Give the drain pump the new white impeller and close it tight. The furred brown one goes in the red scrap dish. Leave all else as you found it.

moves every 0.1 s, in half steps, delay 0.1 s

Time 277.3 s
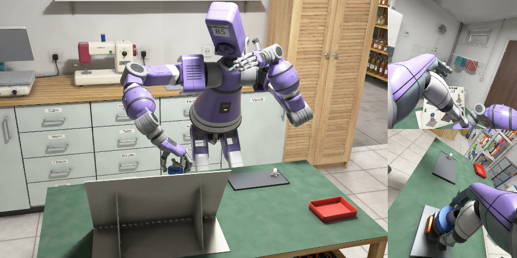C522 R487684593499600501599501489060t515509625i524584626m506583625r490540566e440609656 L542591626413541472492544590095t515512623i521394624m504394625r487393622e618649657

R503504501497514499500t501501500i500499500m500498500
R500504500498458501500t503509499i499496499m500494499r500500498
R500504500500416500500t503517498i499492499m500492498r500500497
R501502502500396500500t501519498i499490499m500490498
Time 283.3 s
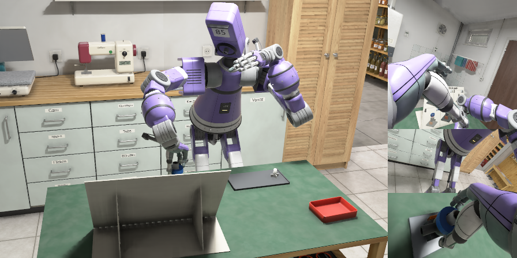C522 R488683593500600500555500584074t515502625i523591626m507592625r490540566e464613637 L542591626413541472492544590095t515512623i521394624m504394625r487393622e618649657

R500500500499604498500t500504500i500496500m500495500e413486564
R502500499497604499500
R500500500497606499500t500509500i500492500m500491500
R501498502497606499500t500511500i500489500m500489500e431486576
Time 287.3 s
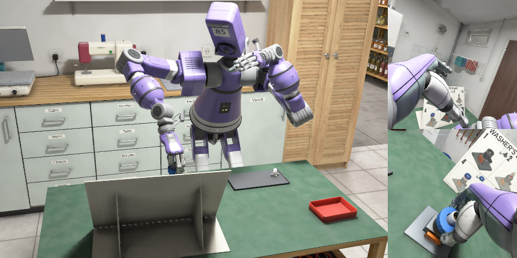C522 R488682593500600500540500408058t515509624i523582625m506582625r490542556e437597665 L542591626413541472492544590095t515512623i521394624m504394625r487393622e618649657

R500500500500514500500t500495500r500498506e494510502
R501502502502544499500r500499506e486538501
R498500501500570500500r500500505e496538489
R497498497499586503500m500501500
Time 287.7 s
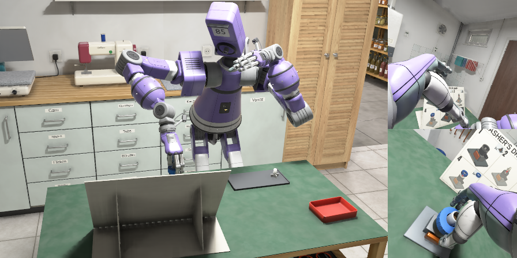C522 R488683593500600501526501403073t515502624i523591625m506591625r490540562e435601666 L542591626413541472492544590095t515512623i521394624m504394625r487393622e618649657

R499498498498600501500r500500502e545486446
R502500499500604500500
R500500500501606502500
R500500500501608502500
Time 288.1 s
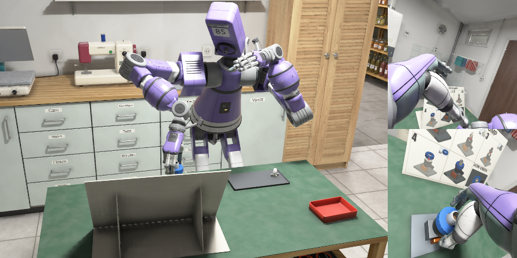C522 R487682593501600500458501409074t515502624i523591625m506591625r490540566e443600656 L542591626413541472492544590095t515512623i521394624m504394625r487393622e618649657

R501500502501608502500e579494439
R501500502501606502500
R501500502501608502500
R501500502503606501500e560520462
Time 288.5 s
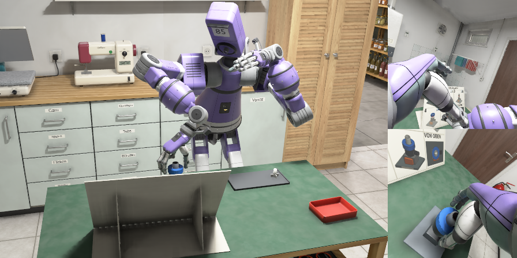C522 R487682593501600499406500466074t515502624i523591625m506591625r490540566e459598643 L542591626413541472492544590095t515512623i521394624m504394625r487393622e618649657

R503500501502606499500
R503502501500604500500
R500500500500604500500
R500500500502604499500e521538483
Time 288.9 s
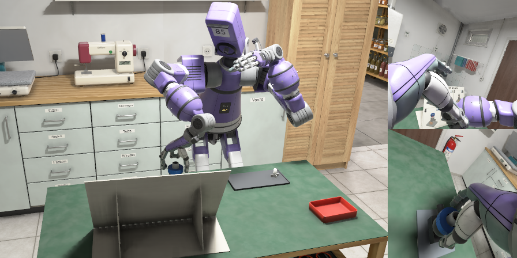C522 R487682593500600499410500544074t515502624i523591625m506591625r490540566e471603636 L542591626413541472492544590095t515512623i521394624m504394625r487393622e618649657

R502500499500604500500
R501502502500604500500
R501502502500602500500
R500500500500604500500
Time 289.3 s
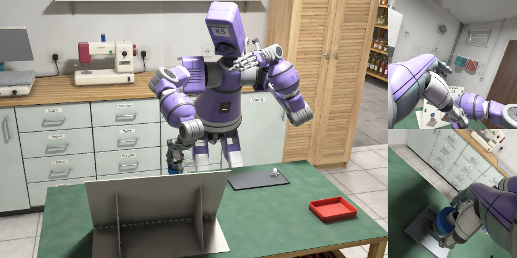C522 R487682593500600500467500594074t515502624i523591625m506591625r490540566e474610633 L542591626413541472492544590095t515512623i521394624m504394625r487393622e618649657

R499500498500604500500
R499500498500606500500
R500500500499606498500
R500498500499606498500e415492546
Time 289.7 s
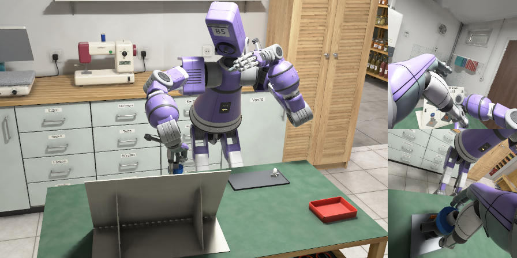C522 R488683593499600500542500591074t515502624i523591625m506591625r490540566e467613636 L542591626413541472492544590095t515512623i521394624m504394625r487393622e618649657

R498498501499606498500t500501500i500499500m500499500
R500500500499606498500t500505500i500495500m500495500
R500500500498606501500t500506500i500494500m500494500
R500500500498608501500t500510500i500490500m500489500e423488577
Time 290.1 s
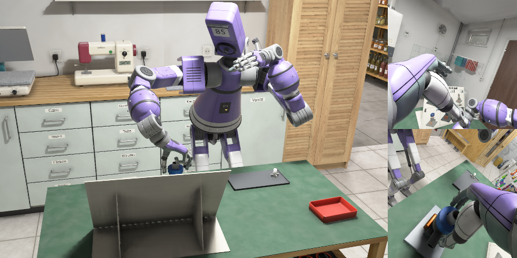C522 R487682593499600501594500535072t515503624i523590625m506590625r490540566e450610647 L542591626413541472492544590095t515512623i521394624m504394625r487393622e618649657

R501498502497604499500t500511500i500490500m500489500
R503498501497572497500t500504500i500498500m500498500
Rt501506500i500497500m500498500r500501498
R502500499500474500500t501512499i500496500m500496499r500500497
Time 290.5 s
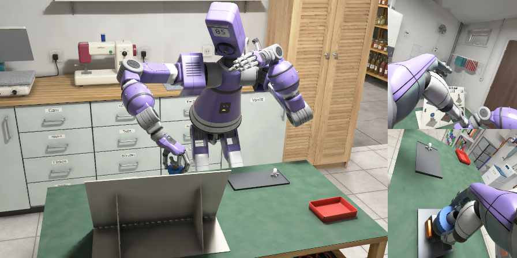C522 R487682593500600501594501465054t514511625i524581626m506581626r490540566e437607661 L542591626413541472492544590095t515512623i521394624m504394625r487393622e618649657

R501500502500426500500t502512499
R503500501500400500500t501514498i500493499m500493498r500500497
R503500501500394500500i499492499m500492499r500500497
R503500501500392500500t500513499
